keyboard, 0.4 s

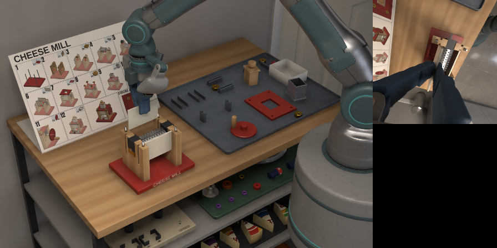R -111 970 1401, 0 100 0, 61 0 -79, 3. Base. Camera 1165, 0 59 81, 100 -1 0

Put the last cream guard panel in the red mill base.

> f4 s1 x3
